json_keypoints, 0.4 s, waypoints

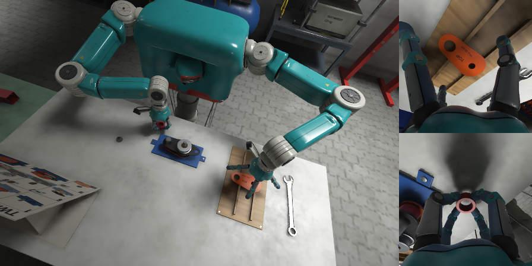R 285 -37 24, 0 0 -100, -97 23 0, 30, tips 0 -21 123, 22 0 123, 0 22 122, -21 0 122. L 411 384 65, 0 0 -100, -100 5 0, 126, tips 0 73 123, 95 0 110, 0 -72 124, -96 0 109. Base. Camera 731 187 703, -57 -6 -82, -29 95 13
{"right": {"points": [285.2, -37.0, 143.9, 309.6, -43.0, 24.0, 261.2, -31.5, 23.9], "thumb": [0.0, -20.6, 122.7], "index": [21.8, 0.0, 122.6], "middle": [0.0, 22.5, 122.2], "ring": [-21.3, 0.0, 122.5]}, "left": {"points": [411.9, 384.2, 184.7, 338.5, 387.9, 65.0, 484.4, 380.0, 64.4], "thumb": [0.0, 72.6, 123.4], "index": [95.0, 0.0, 109.7], "middle": [0.0, -72.5, 123.7], "ring": [-96.2, 0.0, 108.6]}, "base": [0.0, 0.0, 0.000]}

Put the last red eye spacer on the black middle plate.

{"right": {"points": [304.7, -21.5, 241.2, 322.1, -17.5, 121.2, 287.9, -25.2, 121.2], "thumb": [0.0, -8.8, 117.2], "index": [4.5, 0.0, 114.6], "middle": [0.0, 5.3, 114.4], "ring": [-4.2, 0.0, 114.5]}, "left": {"points": [411.8, 384.3, 184.8, 338.4, 388.0, 65.1, 484.3, 380.1, 64.5], "thumb": [0.0, 72.7, 123.4], "index": [95.9, 0.0, 109.1], "middle": [0.0, -72.4, 123.8], "ring": [-95.7, 0.0, 108.1]}}
